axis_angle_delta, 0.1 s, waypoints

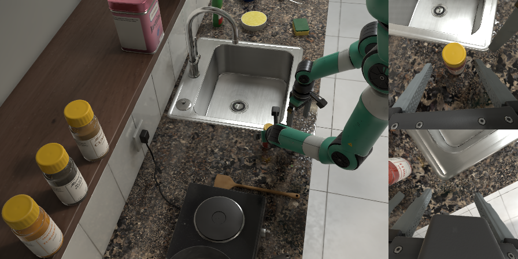R 336 3 72, 0 0 -100, 0 -100 0, 80. L 354 136 78, 51 -37 -78, -59 -81 -1, 80. Base. Camera -239 828 1224, 54 -34 -77, -62 -78 -8

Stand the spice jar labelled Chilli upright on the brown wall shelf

right position: 0.0 0.0 0.0; rotation: 0.38 0.93 -0.01 0.1
left position: 1.6 -1.2 -4.0; rotation: -0.44 -0.10 -0.89 1.1
base: 0.0 0.0 0.0
